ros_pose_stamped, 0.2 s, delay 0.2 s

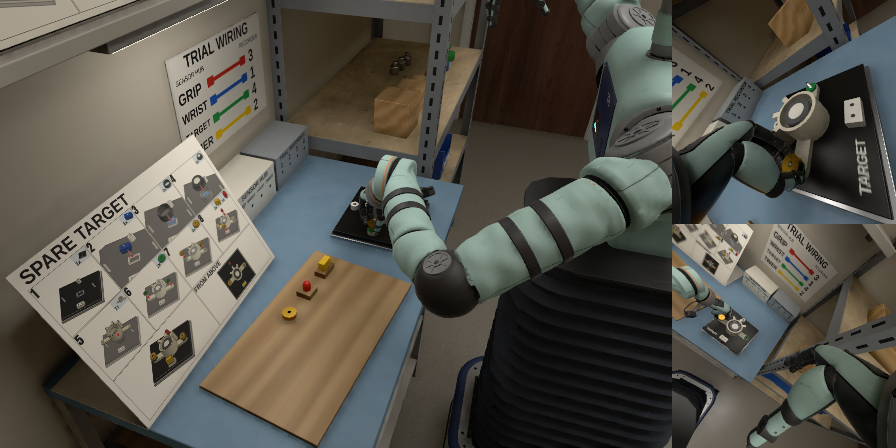R 266 -182 434, -34 7 -94, 92 -19 -34, 81, tips 13 -10 103, 18 89 104, 3 90 105. L 480 46 46, 1 0 -100, -69 72 -1, 17, tips 15 -23 104, 20 -55 106, 5 -51 105. Base. Camera 274 894 712, 26 -75 -61, -95 -32 0
right_pose: {position: {x: 0.2663, y: -0.1824, z: 0.4338}, orientation: {x: -0.764, y: -0.621, z: 0.110, w: 0.136}}
right_gripper: {position: 0.0806}
right_thumb: {thumb_x: 0.0126, thumb_y: -0.0104, thumb_z: 0.1033}
right_index: {index_x: 0.0178, index_y: 0.0891, index_z: 0.1042}
right_middle: {middle_x: 0.0034, middle_y: 0.0896, middle_z: 0.1052}
left_pose: {position: {x: 0.4796, y: 0.0462, z: 0.0458}, orientation: {x: -0.371, y: 0.928, z: -0.003, w: 0.003}}
left_gripper: {position: 0.0172}
left_thumb: {thumb_x: 0.0155, thumb_y: -0.0232, thumb_z: 0.1042}
left_index: {index_x: 0.0197, index_y: -0.0551, index_z: 0.1056}
left_middle: {middle_x: 0.0051, middle_y: -0.0510, middle_z: 0.1046}
base: {forward: 0.0000, left: 0.0000, turn_left: 0.000}

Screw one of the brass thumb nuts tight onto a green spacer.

right_pose: {position: {x: 0.2667, y: -0.1827, z: 0.4337}, orientation: {x: -0.764, y: -0.621, z: 0.110, w: 0.136}}
right_thumb: {thumb_x: 0.0126, thumb_y: -0.0102, thumb_z: 0.1033}
right_index: {index_x: 0.0178, index_y: 0.0890, index_z: 0.1043}
right_middle: {middle_x: 0.0034, middle_y: 0.0894, middle_z: 0.1053}
left_pose: {position: {x: 0.4794, y: 0.0464, z: 0.0462}, orientation: {x: -0.334, y: 0.943, z: -0.003, w: 0.002}}
left_gripper: {position: 0.0018}
left_thumb: {thumb_x: 0.0115, thumb_y: -0.0522, thumb_z: 0.0912}
left_index: {index_x: 0.0177, index_y: -0.0371, index_z: 0.0986}
left_middle: {middle_x: 0.0048, middle_y: -0.0411, middle_z: 0.1003}
